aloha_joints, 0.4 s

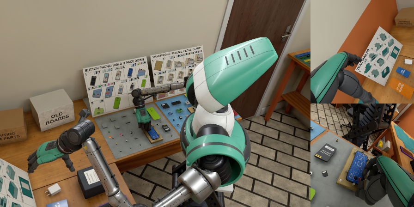R joints 1 57 -19 79 -90 92 59, 265 -399 843, -9 -2 -100, -47 88 2, 6, tips 18 32 107, 18 62 108, 7 43 73, -10 40 63, -22 40 57. L joints 63 41 -23 99 48 -106 25, 530 276 1293, 0 0 -100, -100 0 0, 96, tips 15 12 123, 21 -106 124, 4 -106 125, -13 -107 122, -28 -104 102. Torso joints 407. Base. Camera 237 854 2098, 0 -76 -64, -99 -9 11
[1.099, 0.719, -0.404, 1.735, 0.839, -1.846, 0.428, 1.00, 0.015, 0.012, 0.123, 0.021, -0.106, 0.124, 0.004, -0.106, 0.125, -0.013, -0.107, 0.122, -0.028, -0.104, 0.102, 0.022, 0.994, -0.331, 1.384, -1.569, 1.608, 1.038, 0.06, 0.018, 0.032, 0.107, 0.018, 0.062, 0.108, 0.007, 0.043, 0.073, -0.010, 0.040, 0.063, -0.022, 0.040, 0.057, 0.407, 0.000, 0.000, 0.000]

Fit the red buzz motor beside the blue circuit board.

[1.099, 0.719, -0.404, 1.735, 0.839, -1.845, 0.428, 1.00, 0.015, 0.012, 0.123, 0.021, -0.106, 0.124, 0.004, -0.106, 0.125, -0.013, -0.107, 0.122, -0.028, -0.104, 0.102, 0.016, 1.004, -0.325, 1.398, -1.561, 1.612, 1.045, 0.06, 0.018, 0.032, 0.107, 0.018, 0.062, 0.108, 0.006, 0.043, 0.074, -0.010, 0.040, 0.065, -0.022, 0.040, 0.059, 0.407, 0.000, 0.000, 0.000]
